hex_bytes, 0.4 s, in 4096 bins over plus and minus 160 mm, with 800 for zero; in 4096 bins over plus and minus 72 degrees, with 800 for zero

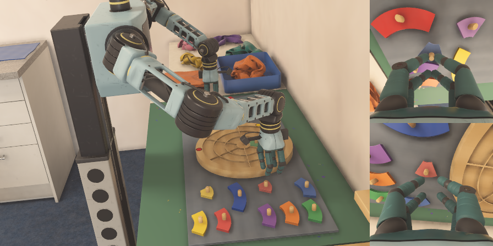R 189 738 1110, 0 100 0, -18 0 98, 23, tips 19 -20 131, 19 19 131, -19 19 131, -19 -19 132. L 42 737 1679, 0 100 0, -10 0 -100, 8, tips 19 12 131, 19 -12 131, -19 -7 129, -19 7 129. Base. Camera 812, -5 45 89, 99 10 0

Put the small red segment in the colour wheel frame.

8067C584C8027FF811CC1800800800800800800800800800800800800800800800800800800FFF8008178048007CF8178007D5813800831813800800800
